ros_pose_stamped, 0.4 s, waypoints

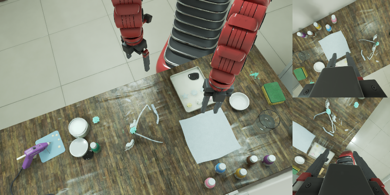R 689 -37 270, 0 0 -100, -28 -96 0, 80. L 761 266 250, 21 1 -98, 39 -92 7, 30. Camera 1111 253 1021, -36 -24 -90, -42 91 -7
right_pose: {position: {x: 0.6885, y: -0.0366, z: 0.2699}, orientation: {x: 0.990, y: -0.143, z: -0.002, w: 0.000}}
right_gripper: {position: 0.0800}
left_pose: {position: {x: 0.7607, y: 0.2656, z: 0.2497}, orientation: {x: 0.974, y: 0.201, z: 0.107, w: 0.015}}
left_gripper: {position: 0.0305}

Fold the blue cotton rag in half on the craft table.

right_pose: {position: {x: 0.7006, y: -0.2183, z: 0.2705}, orientation: {x: 0.955, y: -0.296, z: -0.001, w: -0.001}}
left_pose: {position: {x: 0.7827, y: 0.2032, z: 0.2038}, orientation: {x: 0.905, y: 0.358, z: 0.214, w: -0.086}}
